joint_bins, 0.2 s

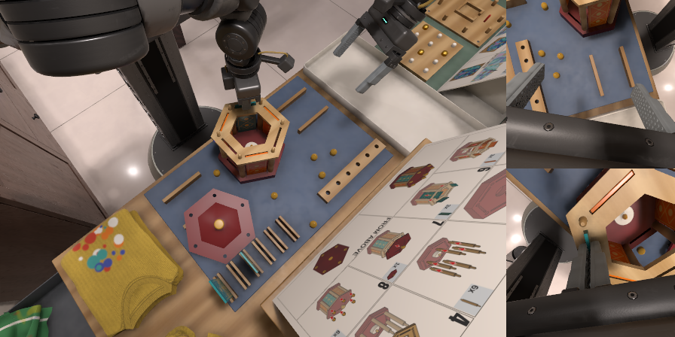R joints 113 -11 -108 111 -61 14 152, 368 50 161, 0 -1 -100, 86 -50 1, 3. L joints 108 51 -107 102 -62 37 31, 493 251 230, -15 -54 -83, -88 45 -13, 110. Torso joints 727. Base. Camera 666 -186 703, -28 23 -93, 67 74 -1

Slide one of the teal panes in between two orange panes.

128 128 128 127 128 128 128 50 128 128 128 128 128 128 128 255 128 128 128 128
